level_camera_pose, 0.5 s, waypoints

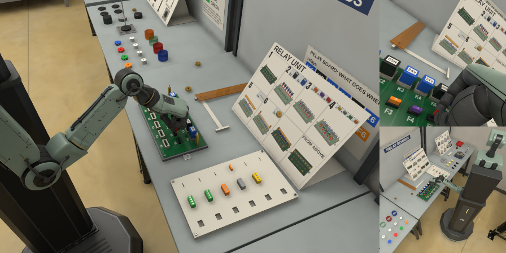R -53 733 734, 4 100 0, 98 -4 17, 0, tips 19 47 147, 23 64 150, 8 54 76, -13 51 67. Base. Camera 784, 0 71 71, 100 1 0
R487683434504600500598496517000t500500500i500500500m500500500r500500500 B500500500

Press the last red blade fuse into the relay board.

R486681434504600500598496517000t502510497i501487495m500500501r500499501
